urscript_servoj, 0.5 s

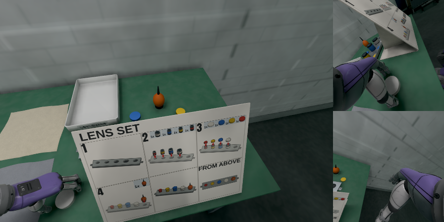R joints 21 128 31 114 114 -69 41, 411 -258 494, 0 0 -100, 100 0 0, 96, tips 15 -12 123, 21 106 124, 4 106 125, -13 107 122. L joints 108 127 -140 130 87 -19 -49, 165 342 21, 0 0 -100, -82 58 0, 72, tips 15 -3 125, 24 -90 125, 6 -90 126, -10 -40 66. Torso joints 475. Base. Head 12 50. Camera 140 16 540, 63 13 -77, 21 -98 0
servoj([0.3696, 2.2316, 0.5455, 1.9813, 1.9913, -1.2045, 0.7070]) # right
rq_move(0) # right
set_thumb([0.015, -0.012, 0.123]) # right
set_index([0.021, 0.106, 0.124]) # right
set_middle([0.004, 0.106, 0.125]) # right
set_ring([-0.013, 0.107, 0.122]) # right
servoj([1.8810, 2.2097, -2.4455, 2.2693, 1.5245, -0.3379, -0.8604]) # left
rq_move(63) # left
set_thumb([0.015, -0.003, 0.125]) # left
set_index([0.024, -0.090, 0.125]) # left
set_middle([0.006, -0.090, 0.126]) # left
set_ring([-0.010, -0.040, 0.066]) # left
set_torso([0.475])
set_base([0.000, 0.000, 0.0000])
set_head([0.2091, 0.8738])

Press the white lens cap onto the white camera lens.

servoj([0.3688, 2.2317, 0.5453, 1.9818, 1.9909, -1.2036, 0.7076]) # right
servoj([1.9014, 2.1965, -2.4775, 2.2509, 1.5161, -0.3237, -0.8599]) # left
rq_move(67) # left
set_thumb([0.015, -0.006, 0.125]) # left
set_index([0.024, -0.088, 0.125]) # left
set_middle([0.006, -0.088, 0.125]) # left
